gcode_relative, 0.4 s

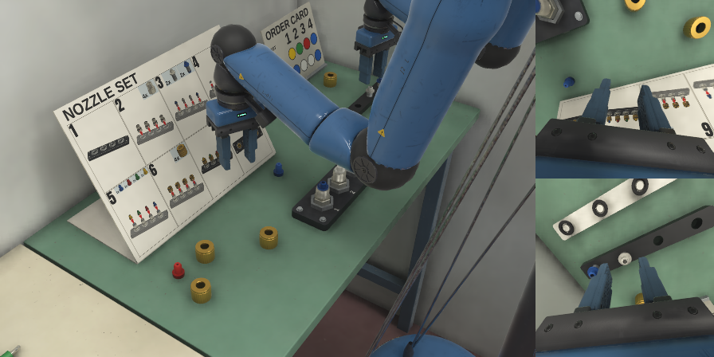R 444 -372 71, 0 0 -100, 26 97 0, 40. L 466 144 123, 0 0 -100, 47 88 0, 40. Base. Camera -109 891 812, 44 -65 -62, -82 -57 1

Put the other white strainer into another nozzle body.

T1 G91 G1 X0.0 Y0.7 Z-21.1
